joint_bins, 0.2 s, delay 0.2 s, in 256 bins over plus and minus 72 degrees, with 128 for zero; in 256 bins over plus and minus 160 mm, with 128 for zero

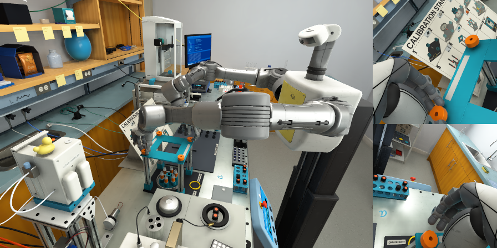R joints 85 38 -71 95 127 -76 -66, 545 11 246, -3 -1 -100, -73 69 2, 39, tips 14 23 134, 26 79 135, 7 79 135, -11 43 71. L joints 94 55 -100 96 95 -32 11, 733 134 236, 0 1 -100, -65 76 0, 20, tips 15 -32 134, 26 -66 135, 7 -69 135, -11 -46 60. Torso joints 861. Base. Camera 527 830 731, 4 -89 -46, -100 -6 3

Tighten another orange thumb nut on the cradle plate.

128 126 129 126 128 124 124 95 128 128 128 128 128 128 128 128 128 128 128 128 123 117 144 104 144 97 81 10 127 129 128 128 128 128 128 128 128 128 128 128 128 128 128 128
